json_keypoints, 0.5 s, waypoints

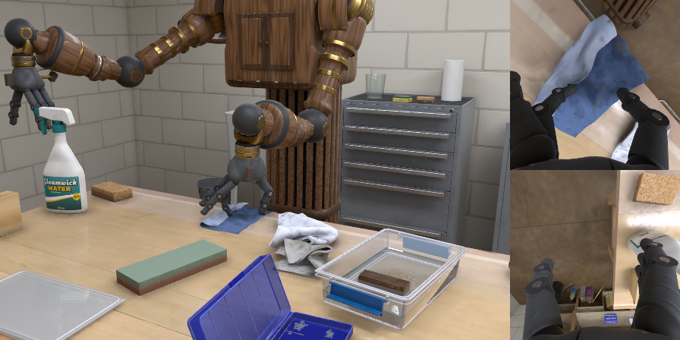R 661 -452 215, 0 0 -100, 0 100 0, 126, tips 0 -75 145, 23 74 147, 0 74 147, -23 74 147. L 522 148 18, -9 -11 -99, -65 76 -3, 62, tips 0 44 144, 23 -102 129, 0 -36 147, -23 -102 129. Camera 1571 800 436, -83 -49 -25, -51 86 -1
{"right": {"points": [661.2, -452.5, 334.7, 661.1, -525.5, 214.7, 661.2, -379.4, 214.7], "thumb": [0.0, -75.3, 145.1], "index": [23.0, 73.6, 146.7], "middle": [0.0, 73.6, 146.7], "ring": [-23.0, 73.6, 146.7]}, "left": {"points": [533.1, 161.4, 137.1, 495.8, 178.8, 17.2, 548.6, 116.4, 19.6], "thumb": [0.0, 43.5, 144.2], "index": [23.0, -102.2, 128.8], "middle": [0.0, -36.0, 146.8], "ring": [-23.0, -102.2, 128.8]}}

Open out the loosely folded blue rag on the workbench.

{"right": {"points": [661.4, -452.6, 334.5, 661.2, -525.6, 214.5, 661.4, -379.5, 214.5]}, "left": {"points": [539.9, 156.5, 136.9, 498.0, 175.9, 17.3, 556.6, 106.8, 19.8], "thumb": [0.0, 45.5, 144.6], "index": [23.0, -101.6, 129.6], "middle": [0.0, -43.0, 146.8], "ring": [-23.0, -101.6, 129.6]}}
